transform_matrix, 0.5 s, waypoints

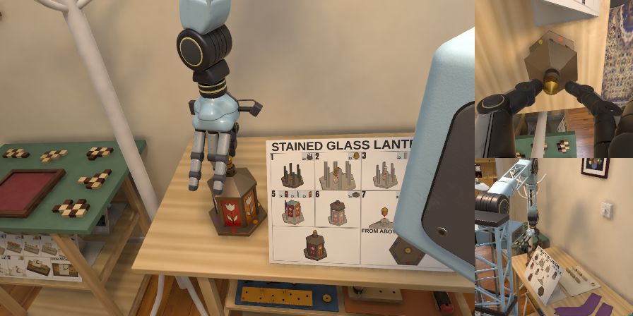R 698 3 219, 0 0 -100, -56 83 0, 34, tips 0 -30 176, 30 125 157, 0 28 178, -30 122 159. Camera 143 308 680, 69 -42 -60, -59 -79 -13
matrix: -0.826 -0.563 0.003 0.698 -0.563 0.826 -0.003 0.003 -0.001 -0.004 -1.000 0.219; gripper: 0.034; thumb: 0.000 -0.030 0.176; index: 0.030 0.125 0.157; middle: 0.000 0.028 0.178; ring: -0.030 0.122 0.159

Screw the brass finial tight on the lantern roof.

matrix: -0.237 -0.972 0.000 0.698 -0.972 0.237 0.001 0.001 -0.001 0.000 -1.000 0.219; gripper: 0.020; thumb: 0.000 -0.024 0.176; index: 0.030 0.124 0.157; middle: 0.000 0.020 0.178; ring: -0.030 0.125 0.157
